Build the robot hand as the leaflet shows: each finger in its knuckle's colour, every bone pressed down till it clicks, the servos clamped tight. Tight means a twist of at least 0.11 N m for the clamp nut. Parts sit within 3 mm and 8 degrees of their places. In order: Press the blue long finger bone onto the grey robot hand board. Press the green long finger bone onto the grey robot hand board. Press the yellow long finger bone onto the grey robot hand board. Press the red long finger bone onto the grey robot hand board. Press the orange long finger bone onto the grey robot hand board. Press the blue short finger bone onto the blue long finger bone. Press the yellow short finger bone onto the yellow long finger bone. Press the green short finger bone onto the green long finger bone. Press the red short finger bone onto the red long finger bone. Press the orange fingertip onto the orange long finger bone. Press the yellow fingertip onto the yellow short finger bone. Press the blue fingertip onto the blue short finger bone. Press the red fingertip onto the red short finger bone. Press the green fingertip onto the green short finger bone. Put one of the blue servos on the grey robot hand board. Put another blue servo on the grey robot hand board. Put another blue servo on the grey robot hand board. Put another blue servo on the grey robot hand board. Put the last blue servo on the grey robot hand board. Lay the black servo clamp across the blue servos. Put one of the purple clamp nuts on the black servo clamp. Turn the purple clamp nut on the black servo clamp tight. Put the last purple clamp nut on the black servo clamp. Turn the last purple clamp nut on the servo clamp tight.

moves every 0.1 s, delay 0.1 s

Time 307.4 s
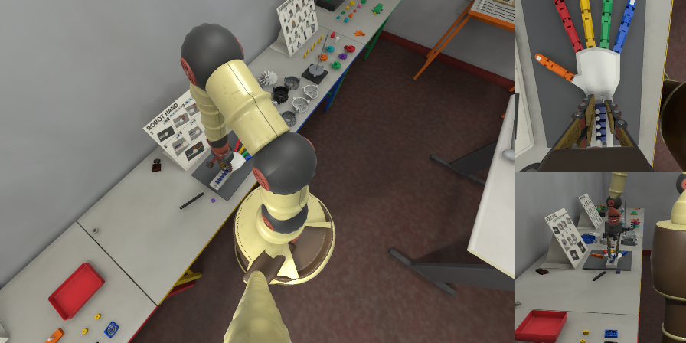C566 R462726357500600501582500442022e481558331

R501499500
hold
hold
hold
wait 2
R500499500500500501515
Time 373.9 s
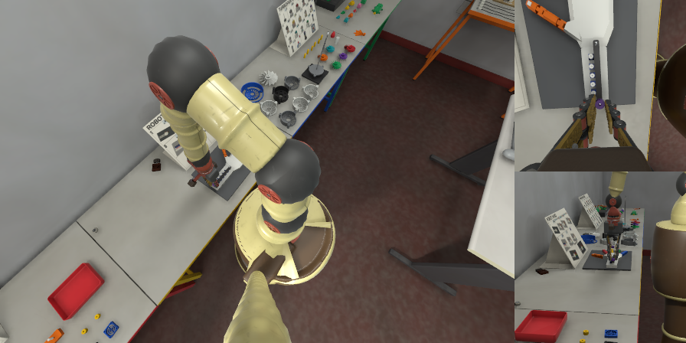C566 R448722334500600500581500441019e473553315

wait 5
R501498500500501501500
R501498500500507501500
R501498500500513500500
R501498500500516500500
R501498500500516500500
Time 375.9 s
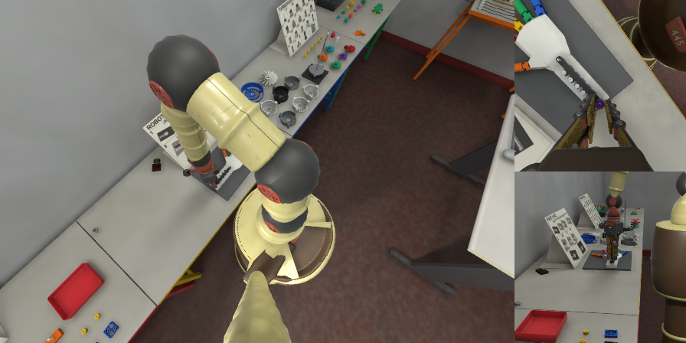C566 R448722334500600500524500403019e473553316

R501498500500517500500
R501498500500517500500
R501498500500516500500
R502498500500515500500
R502498500500509500500
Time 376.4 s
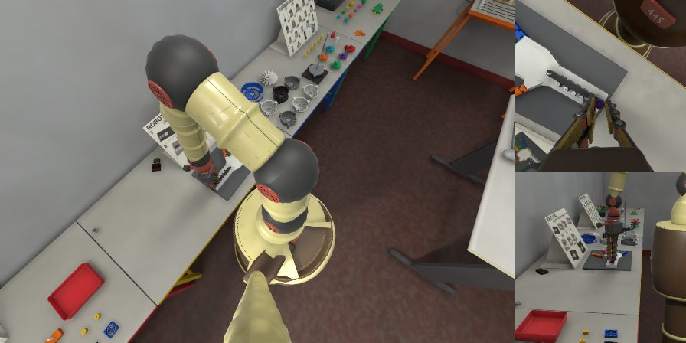C566 R448722334500600500495500400019e473553316

hold
hold
R501499500500500500515
R501499500500500500511
hold
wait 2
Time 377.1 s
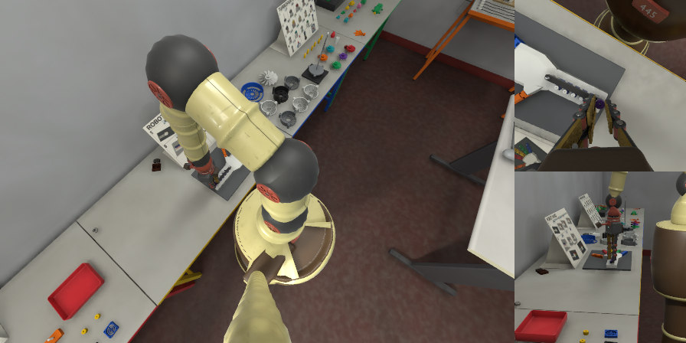C566 R448722334500600500490500401019e472553316

hold
hold
R502498500
hold
hold
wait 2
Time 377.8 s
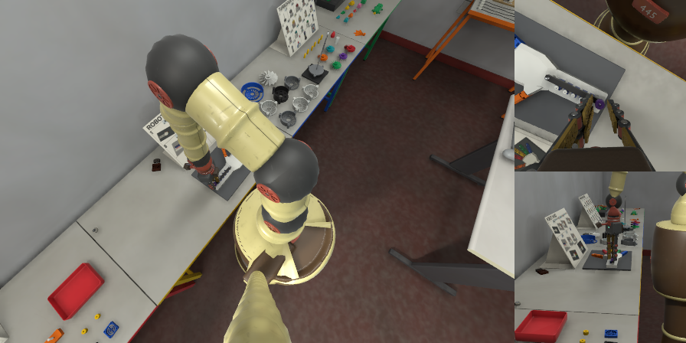C566 R448722334500600500490500401030e473553316

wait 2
R501499500500497500500
R501499500500486500500
R501498500500474500500
R501498500500468500500
R501498500500467500500
R501499501500467500500
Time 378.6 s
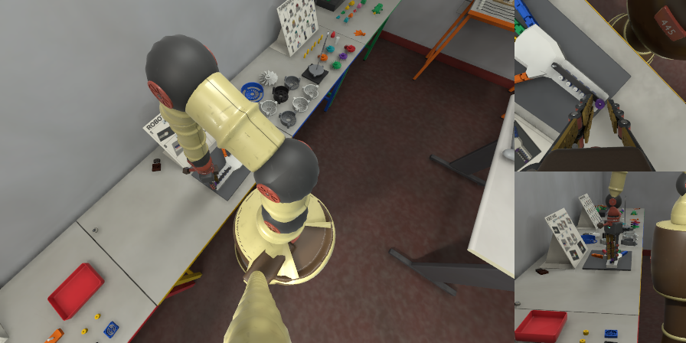C566 R448722334500600500519500402030e473553315

R501499501500467501500
R502499500500467501500
R502498500500467500500
R502498500500466500500
R501498500500466500500
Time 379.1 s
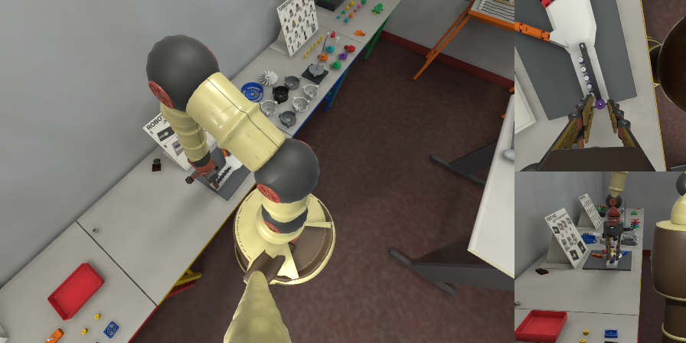C566 R448722334500600500570500428030e473553316

R502499500500467500500
R501499500500467500500
R501499500500467500500
R501499500500467500500
R501498500500467500500
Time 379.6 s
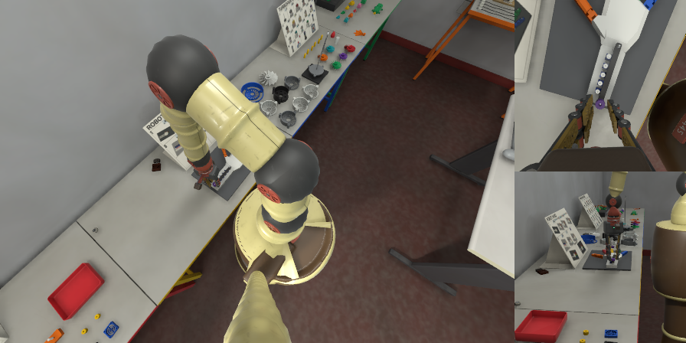C566 R448722334500600500598500479030e473553316

R501498500500467500500
R501498500500467500500
R501499500500467500500
R501499500500467500500
R501499501500467500500
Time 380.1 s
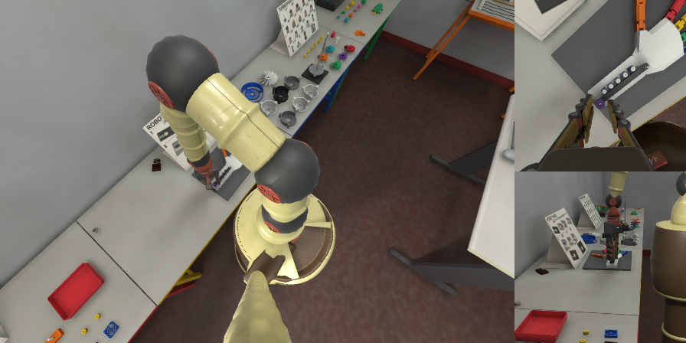C566 R448722334500600500593500536030e473553315

R501498501500467500500
R501498500500467501500
R502499500500467501500
R502499500500467500500
R501499500500466500500
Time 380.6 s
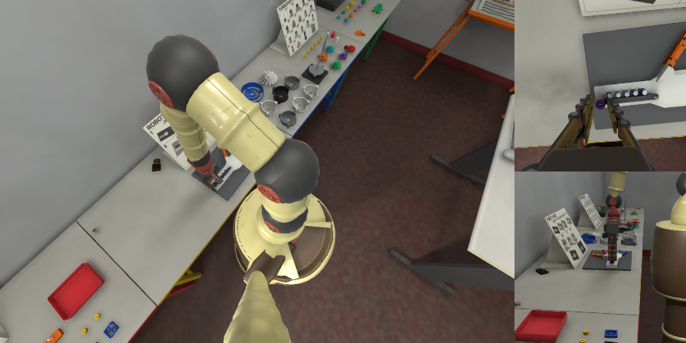C566 R447722334499600500559500581030e473553316

R501498500500466500500
R501499500500470500500
R501498500500481500500
hold
hold
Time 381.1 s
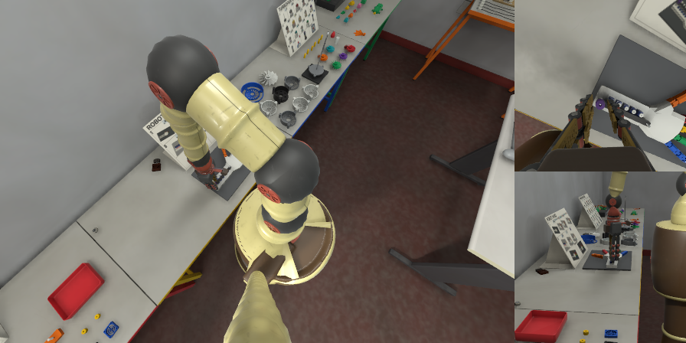C566 R447722334500600500511500599030e473553316

hold
hold
hold
hold
R501499500500500500470
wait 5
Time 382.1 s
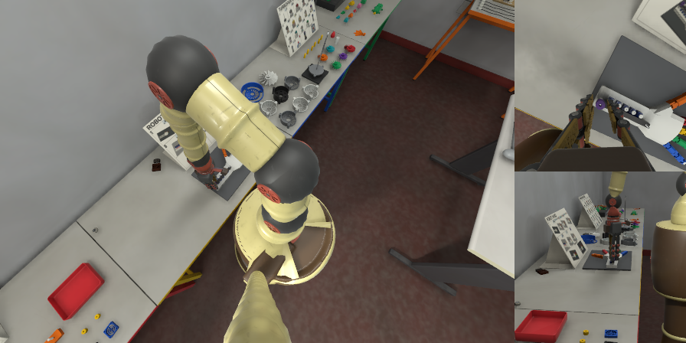C566 R447722334500600500510500599025e473553315

hold
hold
hold
R502498500
hold
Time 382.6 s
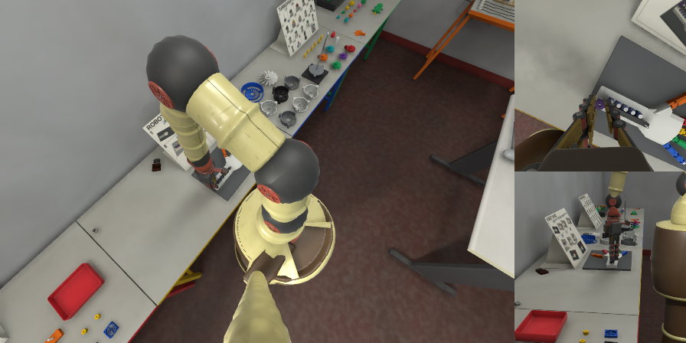C566 R447722334500600500510500599019e473553315

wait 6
R501498500
hold
hold
hold
hold
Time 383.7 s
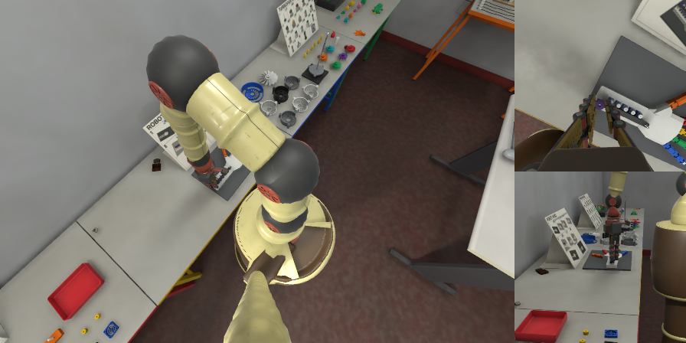C566 R447722334500600500510500599019e473553315

hold
R501498500500504500500
R501498500500518500500
R502498500500533500500
R502498500500541500500
R502498500500543500500
R502498500500543500500
